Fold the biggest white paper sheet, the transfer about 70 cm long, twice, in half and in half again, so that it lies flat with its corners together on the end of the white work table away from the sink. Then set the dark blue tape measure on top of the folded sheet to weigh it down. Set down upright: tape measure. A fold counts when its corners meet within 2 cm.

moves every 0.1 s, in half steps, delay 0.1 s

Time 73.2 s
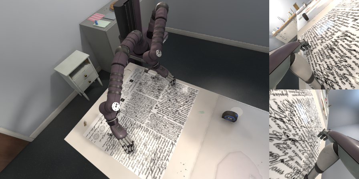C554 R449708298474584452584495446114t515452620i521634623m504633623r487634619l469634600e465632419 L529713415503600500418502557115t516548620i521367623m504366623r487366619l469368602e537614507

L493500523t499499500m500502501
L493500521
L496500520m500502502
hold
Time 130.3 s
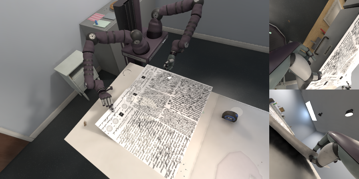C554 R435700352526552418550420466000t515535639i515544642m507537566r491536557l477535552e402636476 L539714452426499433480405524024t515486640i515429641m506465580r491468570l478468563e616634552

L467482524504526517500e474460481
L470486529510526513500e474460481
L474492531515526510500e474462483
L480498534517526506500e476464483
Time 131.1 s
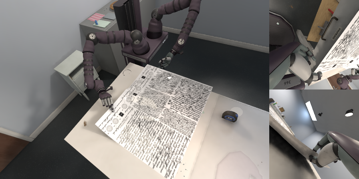C554 R435700352526552418550420466000t515535639i515544642m507537566r491536557l477535552e402636476 L530710462411494456500401514024t515486640i515429641m506465580r491468570l478468563e608621547

L499506522515512496500e485484492
L500504516510508497500
L501502512508506497500
hold
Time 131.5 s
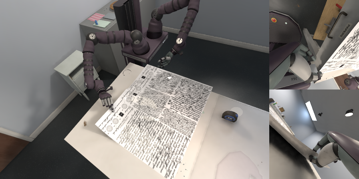C554 R435700352526552418550420466000t515535639i515544642m507537566r491536557l477535552e402636476 L529712466407499462499400505024t515486640i515429641m506465580r491468570l478468563e605618546

hold
L500500502
hold
hold
hold
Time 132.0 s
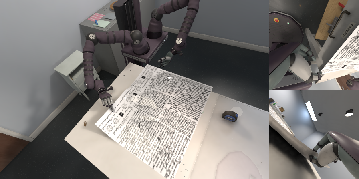C554 R435700352526552418550420466000t515535639i515544642m507537566r491536557l477535552e402636476 L529712467407501464498400503024t515486640i515429641m506465580r491468570l478468563e604617545

L490498499
L481498494
L469498490
L465500486
L462500485
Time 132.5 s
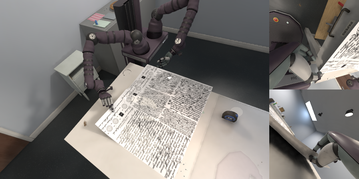C554 R435700352526552418550420466000t515535639i515544642m507537566r491536557l477535552e402636476 L526712466407501464498400503024t515486640i515429641m506465580r491468570l478468563e603617543

L458500485
L458500485
L458500485
L460500485
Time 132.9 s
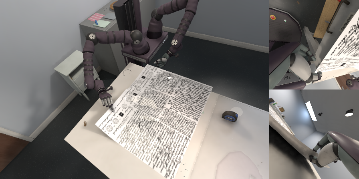C554 R435700352526552419550420466000t515535639i515544642m507537566r491536557l477535552e402636476 L519712463407501464498400503024t515486640i515429641m506465580r491468570l478468563e600618538

L462500485
L465500486
L471502488
hold
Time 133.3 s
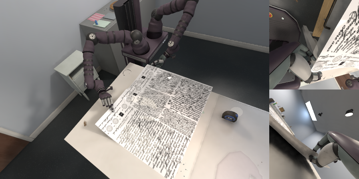C554 R435700352526552418550420466000t515535639i515544642m507537566r491536557l477535552e402636476 L511713459407501464498400503024t515486640i515429641m506465580r491468570l478468563e597619532

L492500499
hold
hold
Lt500494500i500506500
hold
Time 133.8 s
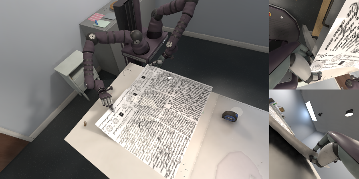C554 R435700352526552418550420466000t515535639i515544642m507537566r491536557l477535552e402636476 L509713459407501464498400503024t515486640i515429641m506465580r491468570l478468563e596619531

Lt500494500i500506500
Lt500495500i500506500
Li500506500
Lt500496500i500506500
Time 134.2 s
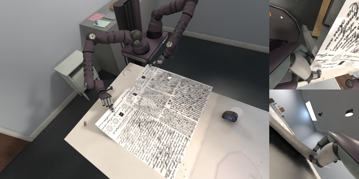C554 R435700352526552418550420466000t515535639i515544642m507537566r491536557l477535552e402636476 L509713459407501464498400503013t515479640i515438641m506465580r491468570l478468563e596619531

Lt500495500i500506500
Lt500495500i500506500
Lt500495500i500507500
Lt500495499i500507499
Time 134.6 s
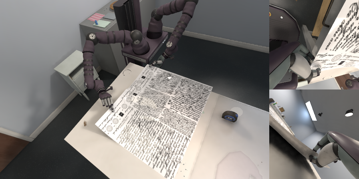C554 R435700352526552418550420466000t515535639i515544642m507537566r491536557l477535552e402636476 L509713459407501464498400503005t515474640i515444641m506465580r491468570l478468563e596619531

Lt500495499i500507499
Lt499495500i500506500
hold
Lt500497500i501505500
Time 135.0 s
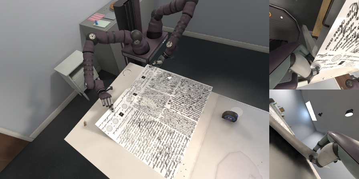C554 R435700352526552418550420466000t515535639i515544642m507537566r491536557l477535552e402636476 L509713459407501464498400503000t515468639i515452641m506465580r491468570l478468563e596619531

Lt500495500i501506499
Lt500494500
Lt500497499
Lt500491497i501511495m500500498r500500498l500500499
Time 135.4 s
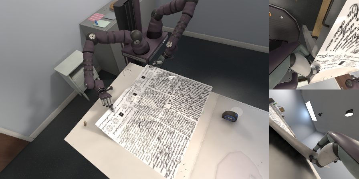C554 R435700352526552418550420466000t515535639i515544642m507537566r491536557l477535552e402636476 L509713459407501464498400503000t515468641i515453642m506465580r491468570l478468563e596619531

Lt501486495i503517493m500500496r500500496l500500497
Lt501482495i503518492
Lm500500496r500500496l500499497
Lm500500496r500499496l500499497
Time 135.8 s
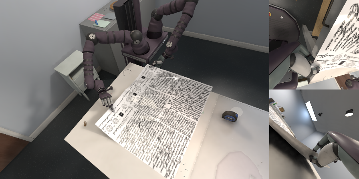C554 R435700352526552418550420466000t515535639i515544642m507537566r491536557l477535552e402636476 L509713459407501464498400503000t515468641i515455642m507465576r491468567l478468560e596619531

Lm500500496l500499497
Lm500500496r500499497l500499497
Lm500500496r500499497l500499497
L500498502500500502500m500500496r500499497l500499497
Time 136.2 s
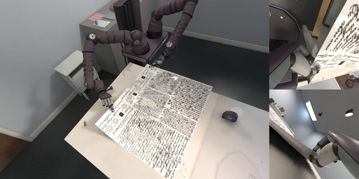C554 R435700352526552418550420466000t515535639i515544642m507537566r491536557l477535552e402636476 L509713459407501464498400503000t515468641i515454642m507465572r491467562l478467556e596619531

L500496502503500506500m500500496r500499497l500499497e512514501
R500498500 L502494500508500513500m500499497r500499497
L502492500512500518500m500499497r500498498l499499499
L502492502514500520500m500499498l499499499
